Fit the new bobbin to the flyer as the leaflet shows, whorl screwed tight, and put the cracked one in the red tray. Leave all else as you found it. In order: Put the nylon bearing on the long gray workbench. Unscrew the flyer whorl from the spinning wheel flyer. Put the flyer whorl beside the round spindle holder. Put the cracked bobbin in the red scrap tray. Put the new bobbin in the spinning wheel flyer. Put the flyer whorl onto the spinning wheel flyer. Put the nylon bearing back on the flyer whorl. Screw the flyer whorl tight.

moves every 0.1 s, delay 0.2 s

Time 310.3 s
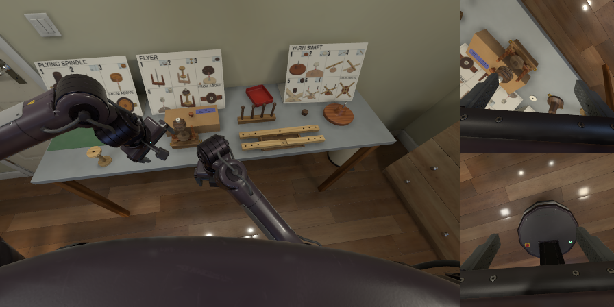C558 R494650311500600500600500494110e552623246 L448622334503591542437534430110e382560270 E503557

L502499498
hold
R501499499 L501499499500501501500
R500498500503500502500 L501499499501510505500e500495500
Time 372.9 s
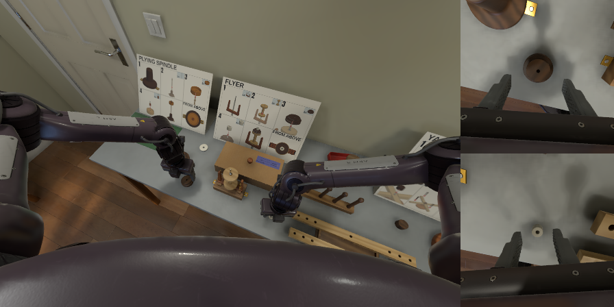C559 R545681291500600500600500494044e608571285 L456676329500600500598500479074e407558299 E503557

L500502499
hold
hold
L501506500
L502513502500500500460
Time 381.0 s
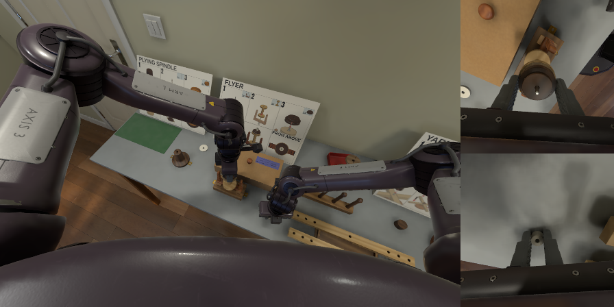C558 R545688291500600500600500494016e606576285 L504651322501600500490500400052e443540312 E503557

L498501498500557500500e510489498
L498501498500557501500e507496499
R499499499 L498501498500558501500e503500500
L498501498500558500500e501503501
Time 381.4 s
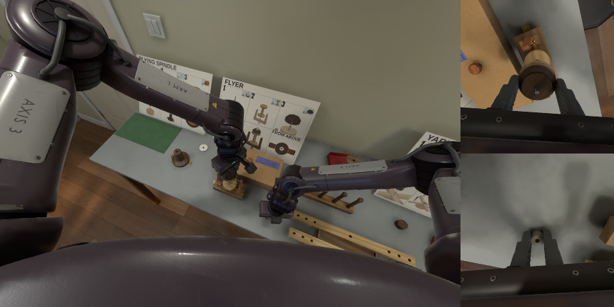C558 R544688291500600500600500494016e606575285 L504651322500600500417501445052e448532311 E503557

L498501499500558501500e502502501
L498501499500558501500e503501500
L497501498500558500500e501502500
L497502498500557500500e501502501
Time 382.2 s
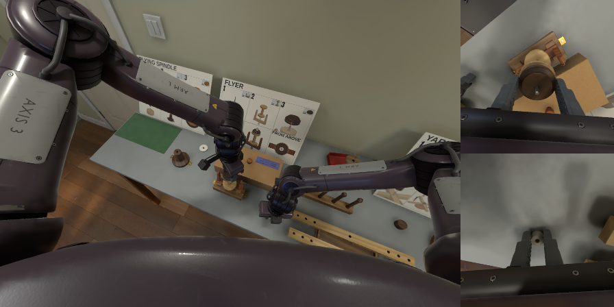C558 R545688291500600500600500494016e606575285 L504651322500600500462500593052e449532311 E503557

L498502500500558500500e502503501
L498502500500557500500e501503501
L498502499500556500514
L497502499500548500500
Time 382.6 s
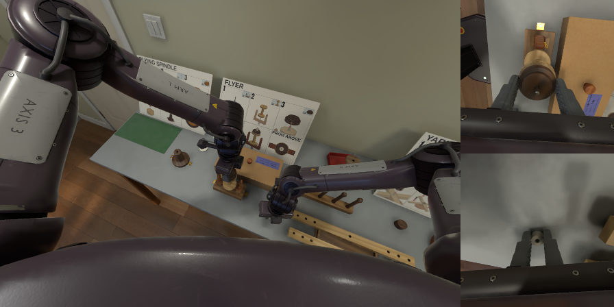C558 R545688292500600500600500494016e606576286 L504651322500600500548500588052e449532311 E503557

L497502499500537500500
L497502499500521500500
hold
hold
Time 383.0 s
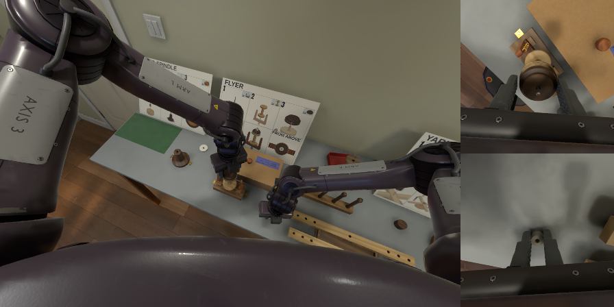C558 R544688291500600500600500494016e606576285 L503652322500600500594500534063e452529310 E503557

hold
hold
hold
hold
hold
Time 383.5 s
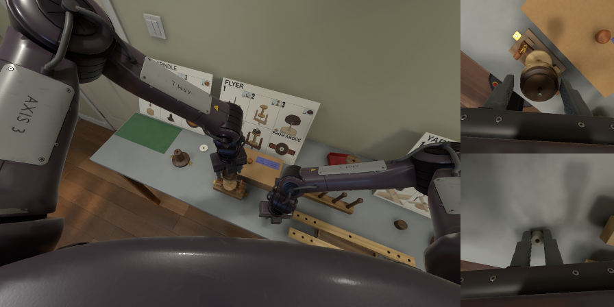C559 R545688291500600500600500494016e606575285 L504652322500600500596500528066e452528310 E503557

hold
R499500500
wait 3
R499491499 L500499499501485500500
R499480498 L500499499501469500500
R500468499 L499500498500456500500
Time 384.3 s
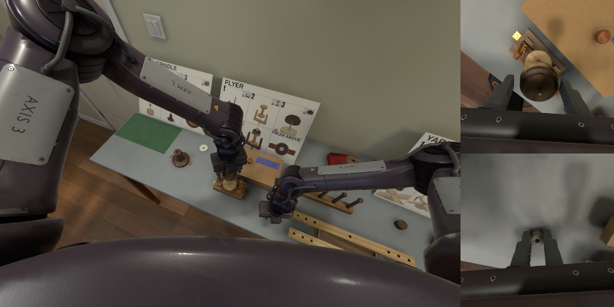C559 R545688291500600500600500494016e606576285 L504652322500600500595500531066e452528310 E503557

R501460500e509479501 L499500499500447500500
R505457506500497499500 L498500499500443500500
R509457513500495499500 L499499499500442500500
R516460519500493500500 L499499499500442500500
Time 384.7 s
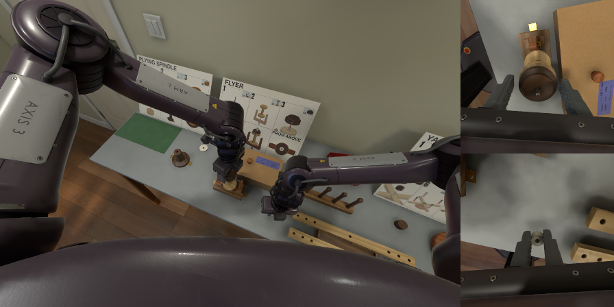C559 R545673292500600501600500494016e610569285 L504652322500600500551500586066e448534311 E503557

R522463523500492500500 L499500499500442500500
R523465524499491500500e514474489 L500500499500443500500
R521465523499491499500 L500500498500443500500
R520466523500492499500 L499499499501442500500
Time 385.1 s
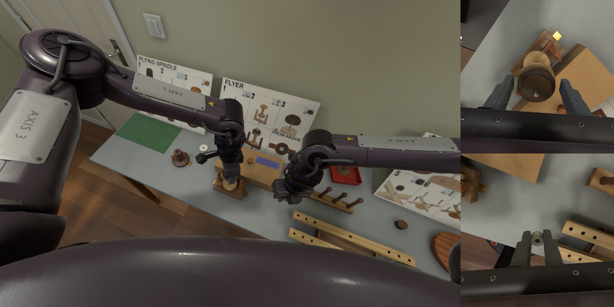C559 R553655301499600501600501506016e617558281 L504652322500600500466500594066e442542312 E503557

R518468522500493500500 L499499499501442500500
R514474517500495500500e503483496 L499499499500442500500e496514500
R508482510500497500500e499482500 L499500499500443500500
R503491505500498499500 L499500499500443500500
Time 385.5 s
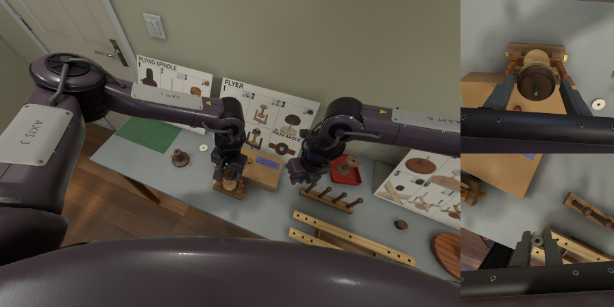C559 R561643310499600500599501517016e621549276 L504652322500600500410500543066e438550312 E503557

R500497501 L499499498500443500500e498512499
L499499499500442500500e501503500
L500499499500442500500e501501500
L500499499500442500500e503499501
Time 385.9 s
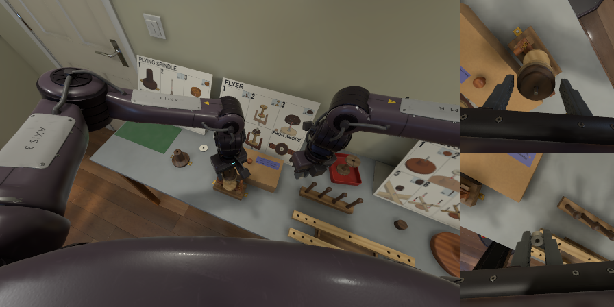C559 R564638313500600500598500520016e621544275 L504652322500600500415500447066e437556311 E503557

Re499500501 L500499498500443500500e502501500
L500498499500443500500e501500500
L499499499500442500500e501501500
L498500499500442500500e500500500
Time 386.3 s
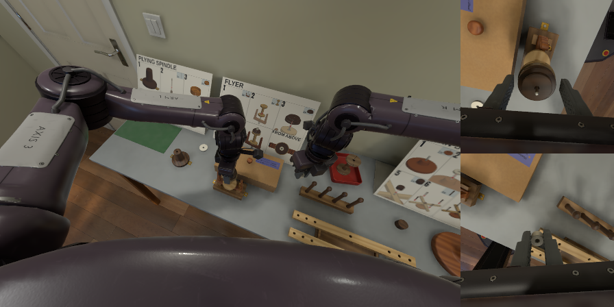C559 R564637313500600500598500520016e621544275 L504651322500600500487500401066e436556311 E503557

L499499499500442500500e501501500
L499499499500442500500e501500500
L499500498500445500480
L499500498500452500500e499508499
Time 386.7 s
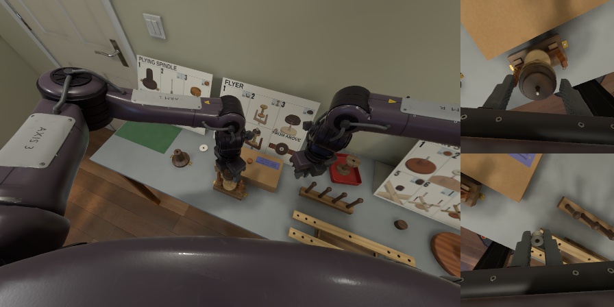C559 R564638313500600500598500520016e621544275 L504652322500600500569500428066e437556311 E503557

L499500498500465500500
L499499499500494500500
L498500499500523500500
L499499499500543500500
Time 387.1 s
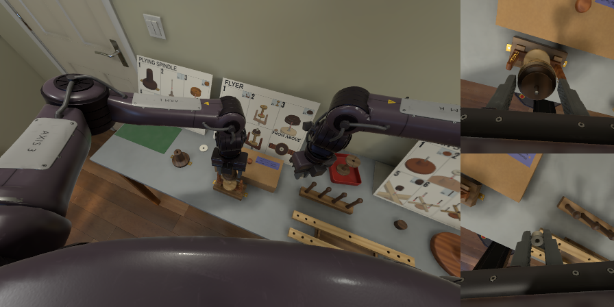C559 R564638313500600500598500520016e621544275 L504652322500600500598500480054e436559311 E503557

L499500500500554500500e505486502
L499500500500558500500
L499500500500557500490
L499499499500558500500e507484502
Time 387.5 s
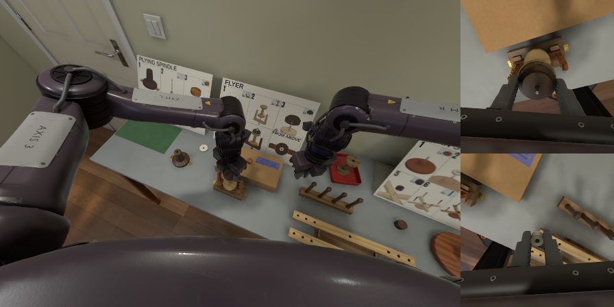C559 R564638313500600500598500520016e621544275 L504652322500600500563500423053e437555312 E503557

L499499499501558500500
L499499498500558500500e508483501
L500499498500558500500
L500500498500558500500e511483499
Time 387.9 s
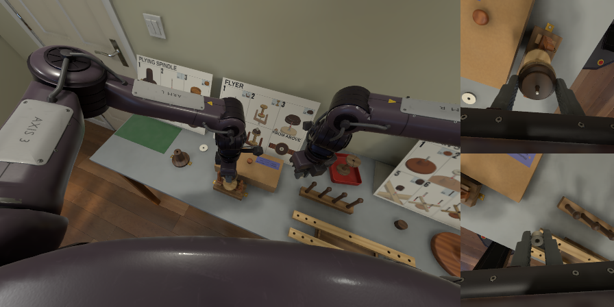C559 R564638313500600500598500520016e621544275 L504652322500600500480500402052e440548312 E503557

L499500499500557500500
L499500499500557500500
L498500499500558500500e513483498
L498500499500558500500
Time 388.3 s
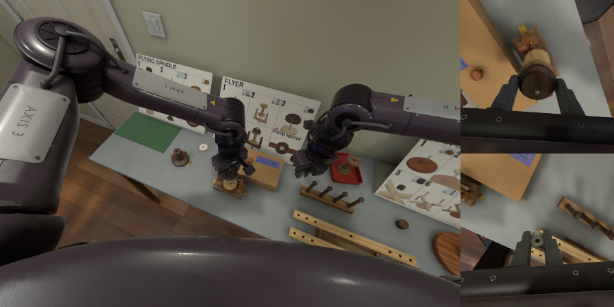C559 R564636313500600500598500520016e621544275 L505650322500600500411500454052e444539312 E503557

L498501499500558500500
L498501499500558500500e507495499
L497501499500557500500e501502501
L497501499500557500500e500504501
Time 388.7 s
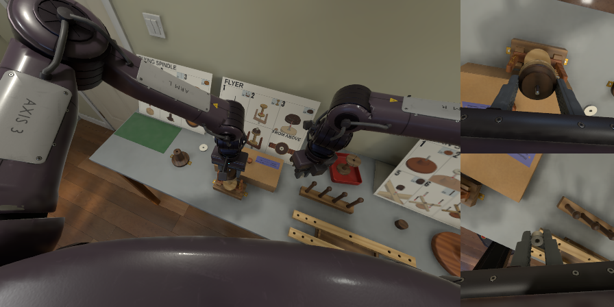C559 R564637313500600500598500520016e621544275 L505651322500600500404500529052e449532311 E503557

L497501499500558500500e502502501
L497501499500558501500e502501500
L497501499500557501500e501503501
L498501499500557500500e500503501
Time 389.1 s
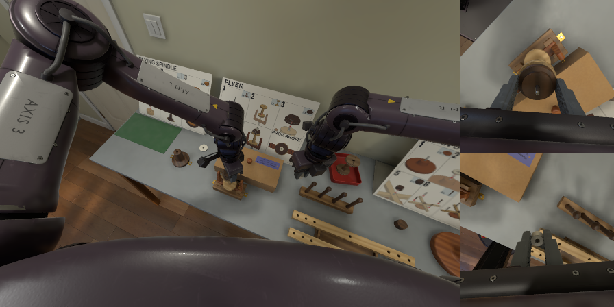C558 R563638313500600500598500520016e621544276 L504652322500600500473500596052e449533311 E503557

L498501499500558500500e502500500
L498501499500558500500e502502500
L498501499500556500514
L498501500500547500500
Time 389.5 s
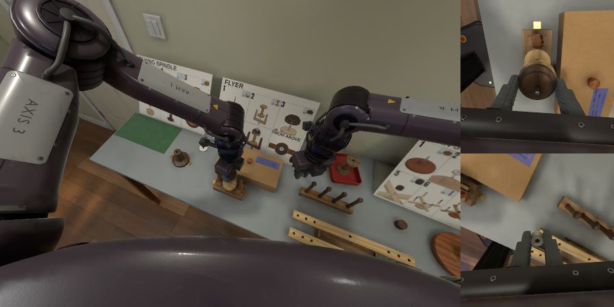C558 R563638313500600500598500520016e621544276 L504652322500600500558500582052e449532311 E503557

L498501500500536500500
L499501500501521500500
hold
L499498499
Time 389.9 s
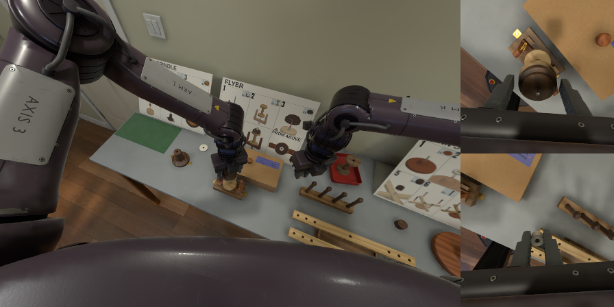C558 R564638313500600500598500520016e621544276 L504652322500600500595500530066e452529310 E503557

hold
hold
hold
L500499499500485500500
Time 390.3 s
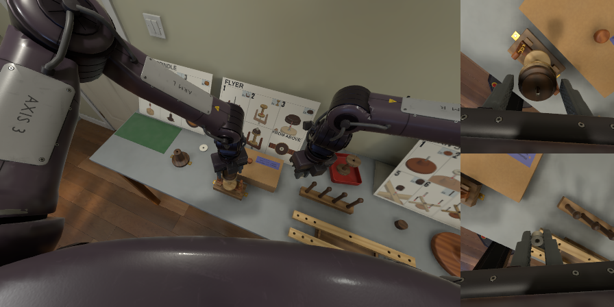C559 R564638313500600500598500520016e621544275 L504652322500600500596500528066e453528309 E503557

L500499499500469500500
L499500499500456500500
L499500500500447500500
L499499500500443500500
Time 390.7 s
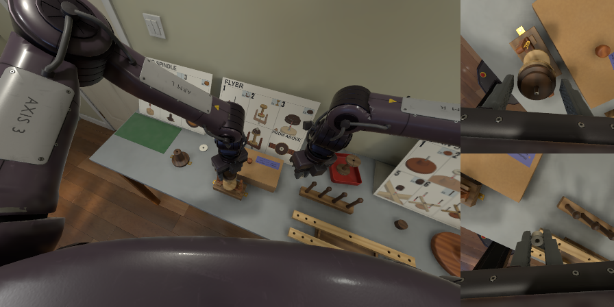C559 R564638313500600500598500520016e621544275 L504652322500600500582500557066e451530310 E503557

L499500499500442500500
L498500498500442500500
L498499499500442500500
L499499499500442500500
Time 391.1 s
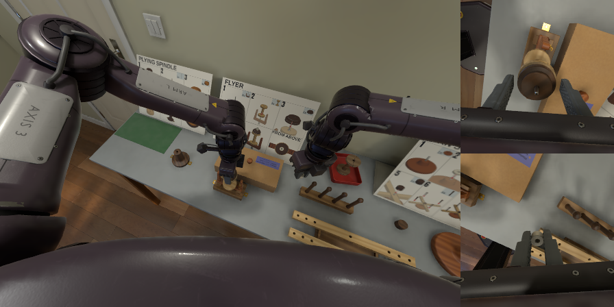C559 R564638313500600500598500520016e621544275 L505652322500600500509500600066e445538312 E503557

L499500499501443500500
L499500499501443500500
L500499499500443500500e496515500
L500499499500442500500
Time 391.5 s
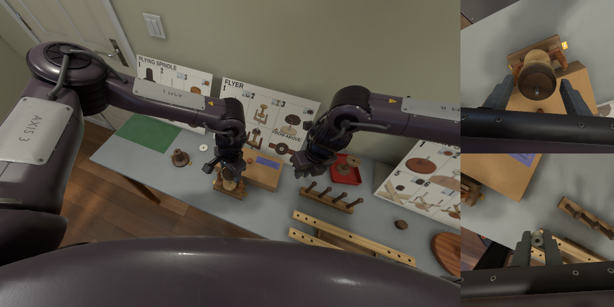C559 R564638313500600500598500520016e621544275 L504652322500600500429500570066e440546312 E503557

L499500499500442500500
L498500499500442500500
L499499499500442500500e498509499
L499499498500443500500e501500500
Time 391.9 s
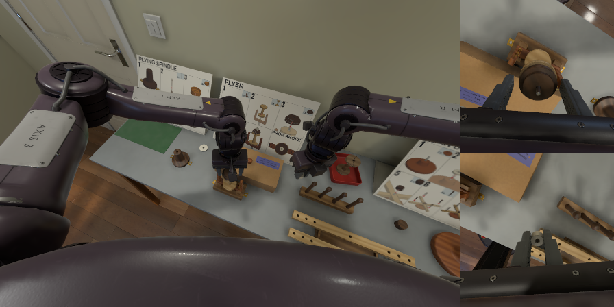C559 R564638313500600500598500520016e621544275 L505652322500600500401500489066e438554312 E503557

L499499498500443500500e501500500
L499499499500442500500e501500500
L499500499500442500500e500501500
L499500499500443500500e503500501
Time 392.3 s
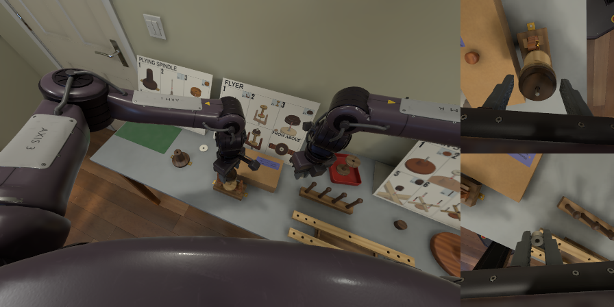C559 R564638313500600500598500520016e621544275 L505652322500600500446500416066e437556311 E503557

L499499500500443500500e501501500
L500498500500442500500e501500500
L499500498500442500500e501501500
L499500498500442500500e501500500
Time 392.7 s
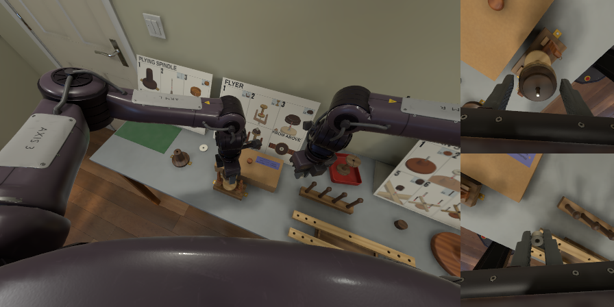C559 R564638313500600500598500520016e621544275 L505652323500600500531500405066e437556311 E503557

L499499499500444500479
L498500499500452500500
L498500498500465500500e498507499
L499499499500494500500
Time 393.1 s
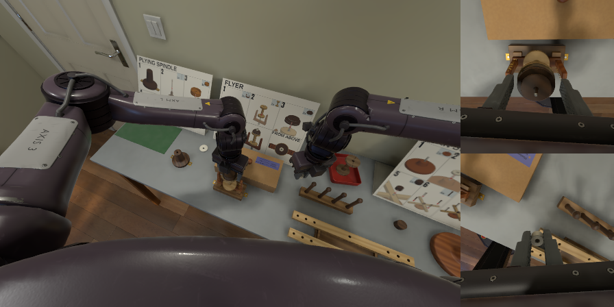C559 R564639313500600500598500520016e621544275 L505652322500600500588500453066e437558311 E503557

L500499499500523500500
L500499499500543500500
L499500499500554500500e505486502
L499500498500557500490
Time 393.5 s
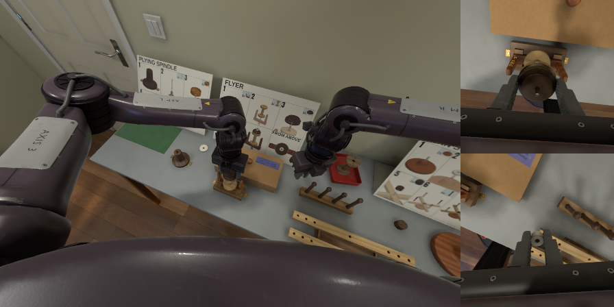C559 R564638313500600500598500520016e621544275 L505652322500600500590500456053e437558311 E503557

L499500498500558500500
L498499499500558500500e507484501
L498499499500558500500
L498499499500557500500
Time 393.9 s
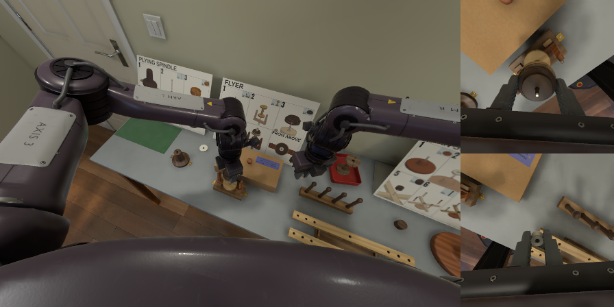C559 R564638313500600500598500520016e621544275 L505652322500600500524500403053e439552312 E503557

L499500499500557500500e510483500
L499500499500558500500
L499500499500558500500
L499499499500558500500e512483499
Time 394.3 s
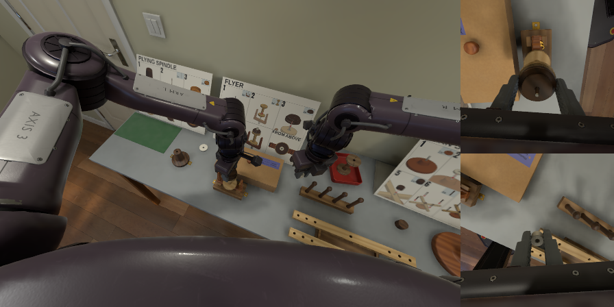C559 R564637313500600500598500520016e621544275 L505651322500600500440500420053e442543312 E503557

L499499499500557500500
L500500499500558500500
L499500499500558500500
L499500499500558499500e508492498
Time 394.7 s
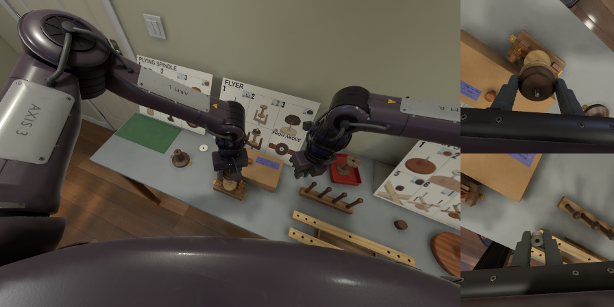C559 R564638313500600500598500520016e621544275 L505652322500600500400500496053e447537311 E503557

L500500499500557499500e503499499
L500500499500557500500e502502500
L500500499500558500500e501503501
L500501499500558499500e500502501
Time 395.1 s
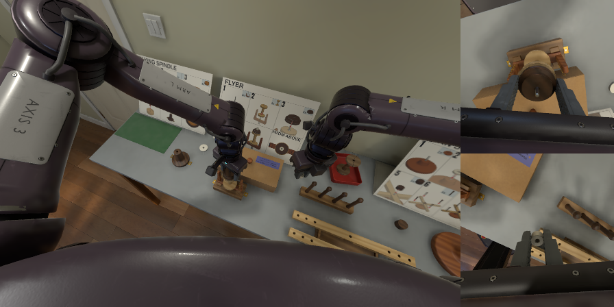C558 R564637313500600500598500520016e621544275 L505652322500600500434500575053e450532311 E503557

L499501499500558499500e499503501
L499500499500558500500e500503500
L500500499500557500500e502500500
L500500499500557500500e501501500
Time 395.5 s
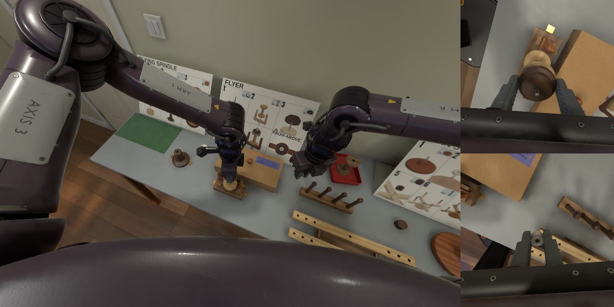C558 R564638313500600500598500520016e621544275 L505652322500600500517500599053e450533311 E503557

L499500499500556500514
L499500499500548499513
L499499499500537500500
L499499499500521500500
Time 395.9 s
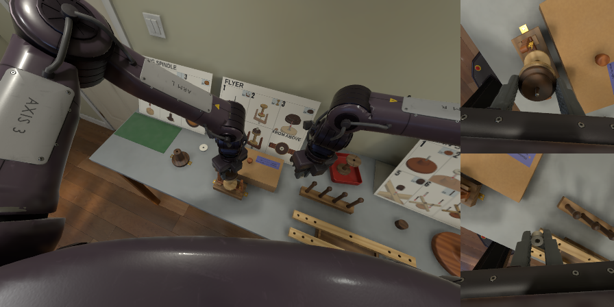C559 R564637313500600500598500520016e621544275 L505651322500600500585500552053e451531310 E503557

hold
hold
hold
hold
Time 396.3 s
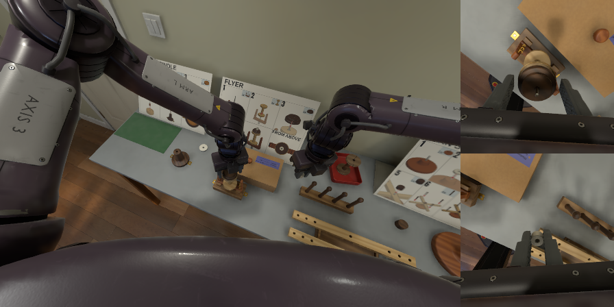C559 R564637313500600500598500520016e621544275 L504651322500600500596500528066e453528309 E503557

hold
L499500499500485500500
L499500499500469500500
L499500499501456500500
L499500499501447500500
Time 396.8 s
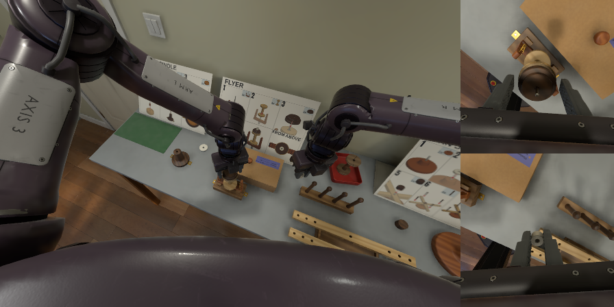C559 R564637313500600500598500520016e621544275 L505651322500600500593500537066e452529310 E503557

L498500499500443500500
L499500498500442500500
L499500498500443500500
L498500499500442500500
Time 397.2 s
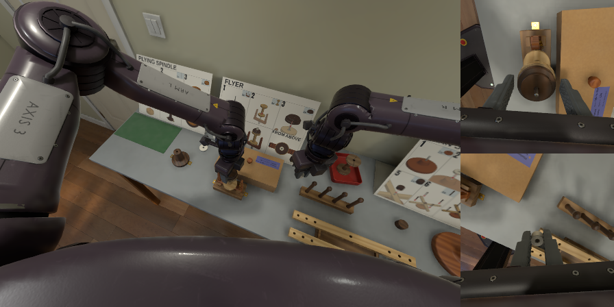C559 R564637313500600500598500520016e621544275 L505652322500600500541500591066e447536311 E503557

L498499499500442500500
L499499499501442500500
L499499499501442500500e494515500
L499500499500443500500
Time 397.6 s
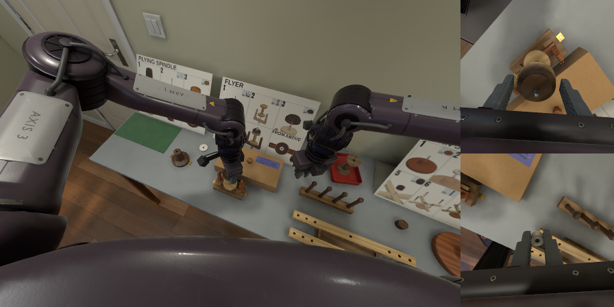C559 R564637313500600500598500520016e621544275 L504652322500600499456500590066e441544312 E503557

L499500499500443500500
L499500499500442500500
L499499499500442500500e497513499
L499499498500443500500
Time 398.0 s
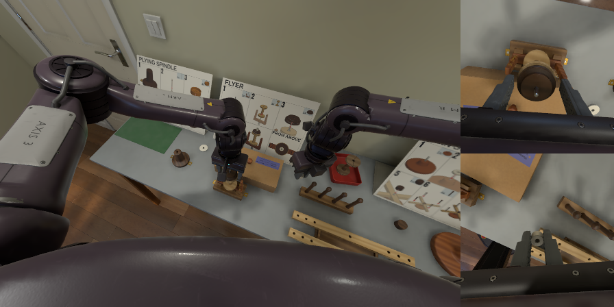C559 R564638313500600500598500520016e621544275 L504653322500600500402500522066e438552312 E503557

L499499499501443500500e501504500
L500499499500442500500e502501500
L500499499500442500500e501499500
L499500499500442500500e501499500
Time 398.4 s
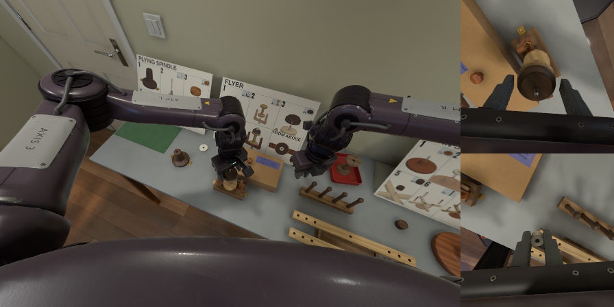C559 R564637313500600500598500520016e621544275 L505652322500600500421500439066e437556311 E503557

L499500499500442500500e503499501
L499499499500443500500e501501500
L499499498500443500500e501500500
L499499499500442500500e501500500
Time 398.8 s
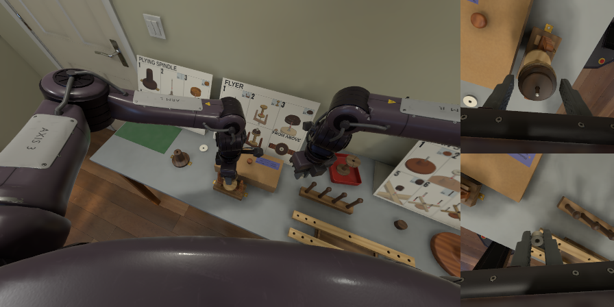C558 R564638313500600500598500520016e621544275 L505652322500600500499500400066e437556312 E503557

L499500499500442500500e501501500
L499499499500444500480
L499500499500452500500e499508499
L499500499500466500500
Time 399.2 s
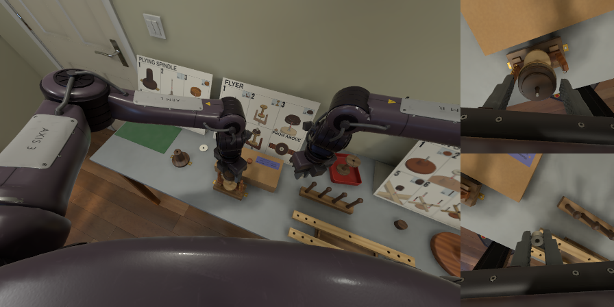C559 R564638313500600500598500520016e621544275 L505653322500600500577500436066e437557311 E503557

L499499499500495500500
L499499498500523500500
L499499499500543500500
L499499499500553500500e505486502
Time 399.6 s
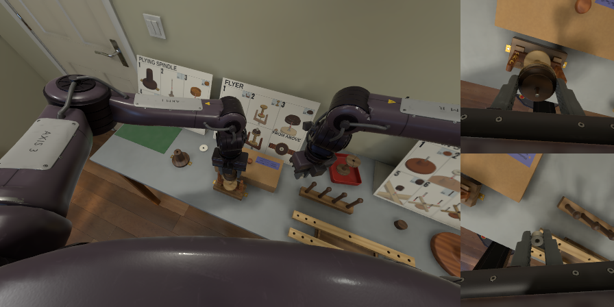C559 R564638313500600500598500520016e621544275 L505652322500600500598500479053e437559311 E503557

L498499499500557500500
L498499499500558500490
L498499499500558500500e507483502
L499499498500558500500
